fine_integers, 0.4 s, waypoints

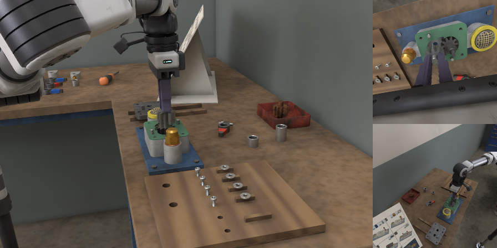R 541 -15 114, 0 0 -100, 1 100 0, 13. Base. Camera 400 -822 383, 21 91 -36, 97 -24 -3
54064,-1483,11449,83,31389,-27,1328,0,0,0

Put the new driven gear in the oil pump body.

54097,-1452,9694,88,31380,1,30,6,3,1
